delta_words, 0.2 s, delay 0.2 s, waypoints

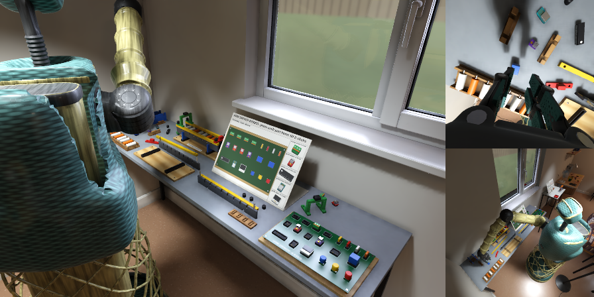R -520 673 1647, 0 100 -1, 82 -1 -58, 33. Base. Camera 1515, 0 47 88, 100 1 0

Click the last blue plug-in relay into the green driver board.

R left 9 down 51 away 8 tipaway 1 B500500500
